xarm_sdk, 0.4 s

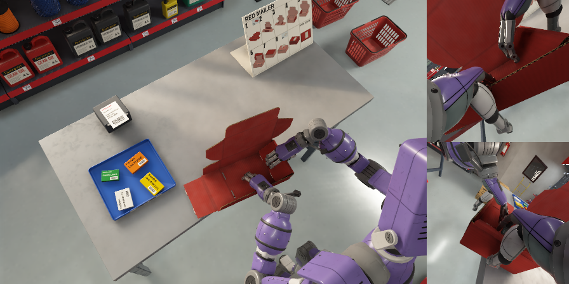R 459 -73 52, 3 14 -99, 18 97 14, 65, tips 15 7 124, 21 87 125, 4 87 125, -12 87 122. L 432 59 10, 10 0 -99, -99 6 -10, 96, tips 15 8 123, 21 -106 124, 4 -107 125, -13 -107 122. Base. Camera 266 486 1235, 32 -29 -90, -58 -81 6
right.set_servo_cartesian([459.1, -73.4, 51.8, 171.9, 0.1, 169.5])
right.set_gripper_position(572)
right.move_thumb(15.0, 7.1, 124.3)
right.move_index(21.0, 87.0, 125.1)
right.move_middle(4.1, 86.5, 125.2)
right.move_ring(-12.5, 86.6, 121.9)
left.set_servo_cartesian([432.5, 58.6, 10.2, -174.0, 0.2, -93.2])
left.set_gripper_position(850)
left.move_thumb(15.4, 8.5, 122.6)
left.move_index(20.7, -105.8, 124.1)
left.move_middle(3.9, -106.5, 125.0)
left.move_ring(-12.5, -106.9, 121.9)
base.move(0.0, 0.0, 0.0)

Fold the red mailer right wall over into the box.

right.set_servo_cartesian([459.1, -75.6, 45.8, 172.1, 0.0, 169.4])
right.set_gripper_position(567)
right.move_thumb(15.2, 7.4, 124.3)
right.move_index(21.0, 86.0, 125.1)
right.move_middle(3.8, 86.5, 125.6)
right.move_ring(-12.4, 86.7, 121.9)
left.set_servo_cartesian([428.4, 59.2, -0.9, -177.0, 0.1, -93.1])
left.set_gripper_position(749)
left.move_thumb(16.4, 8.4, 122.6)
left.move_index(20.6, -106.0, 124.4)
left.move_middle(4.0, -90.4, 127.2)
left.move_ring(-12.5, -106.8, 121.9)
base.move(-0.2, -0.1, 0.0)
